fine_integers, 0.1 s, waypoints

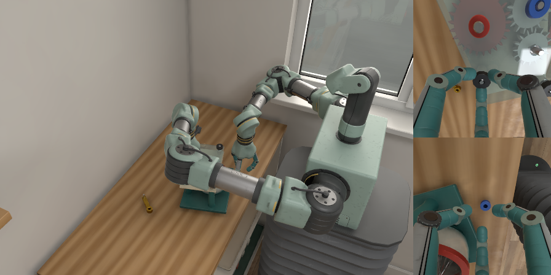R 373 -160 946, 0 0 -100, -86 50 0, 35, tips 0 -26 146, 22 13 146, -23 13 147. L 533 1 1034, 0 0 -100, -89 -46 0, 22, tips 0 18 146, 18 -8 146, -16 -11 146. Base. Camera 34 899 2039, 33 -69 -64, -90 -43 0
37346,-15977,94649,-15632,27221,15,3550,0,-2568,14637,2227,1255,14609,-2257,1291,14654,53323,122,103357,26855,-16252,-35,2194,0,1829,14631,1788,-818,14610,-1572,-1058,14598,0,0,0

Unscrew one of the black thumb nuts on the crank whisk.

39480,-18173,102814,-15644,27263,8,3523,0,-2549,14637,2247,1254,14604,-2278,1292,14650,53322,79,103388,31316,-2195,-35,639,0,878,14181,271,-387,13917,-478,-151,13999,79,95,-10
